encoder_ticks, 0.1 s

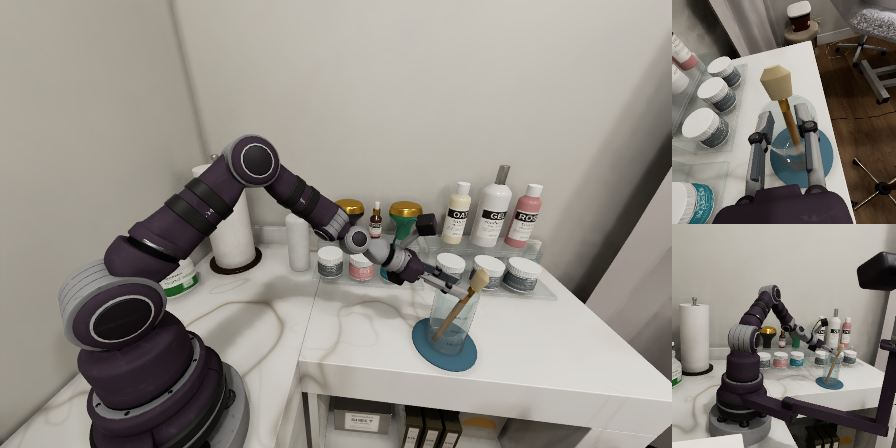R joints -11 50 -18 96 27 -14 -140, 413 -139 148, 69 -57 -44, -64 -77 0, 24. Camera 57 -268 418, 56 71 -44, 78 -62 0
1918,2614,1841,3141,2358,1891,452,24

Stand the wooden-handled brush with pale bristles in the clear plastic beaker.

1856,2458,1835,3248,2393,1938,424,64
